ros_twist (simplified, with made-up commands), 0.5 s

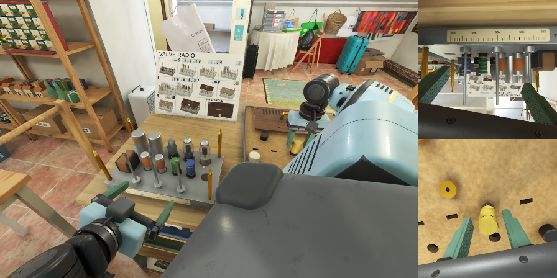R 173 -629 905, 0 0 -100, 91 42 0, 46. L 411 -170 955, 33 -83 -45, 94 26 20, 110. Base. Head -55 40. Camera 164 -70 1317, 44 -63 -64, -82 -57 0

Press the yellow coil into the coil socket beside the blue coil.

right_twist: {linear: {x: 0.001, y: 0.000, z: 0.000}, angular: {x: 0.00, y: 0.00, z: 0.00}}
right_gripper: {position: 0.038}
left_twist: {linear: {x: 0.000, y: 0.000, z: 0.000}, angular: {x: 0.00, y: 0.00, z: 0.00}}
left_gripper: {position: 0.110}
cmd_vel: {linear: {x: 0.000, y: 0.000}, angular: {z: 0.000}}
head: {pan: 0.00, tilt: 0.00}
